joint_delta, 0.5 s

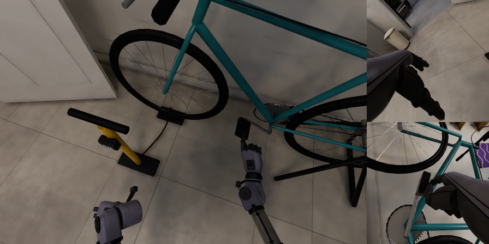R joints -27 7 102 60 28 -96, 392 -385 375, 61 -69 -40, 74 32 58, 0, tips 33 78 95, 27 112 120, 5 41 64, -11 37 59, -27 36 54. L joints -24 -4 120 138 84 -112, 285 266 327, -4 7 -100, -33 -94 -5, 96, tips 15 12 123, 26 -105 124, 5 -106 125, -16 -106 122, -40 -102 103. Torso joints 57. Base. Head -14 64. Camera 220 -14 1149, 43 -11 -90, -24 -97 0

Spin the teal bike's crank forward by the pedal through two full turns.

R554473403541454456500i500498501m500500500r500500500l500500500 L500500500501500500500 B500500500
